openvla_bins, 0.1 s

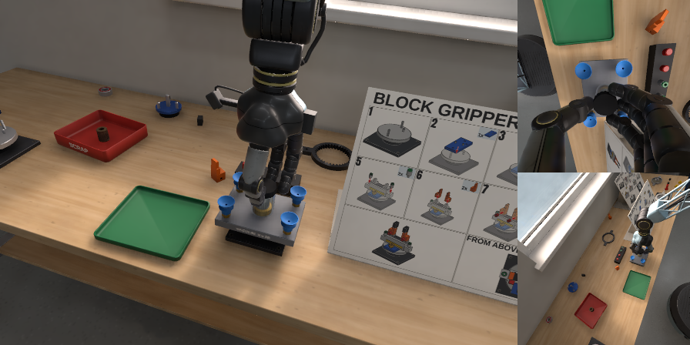R 10 20 551, -7 79 61, 40 -54 74, 38, tips 0 -28 176, 30 16 175, 0 32 179, -30 16 175. Camera 473, 6 -79 -61

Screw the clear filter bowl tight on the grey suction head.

128 128 128 125 158 150 39 128 128 128 128 128 128 128 128 128 128 128 128
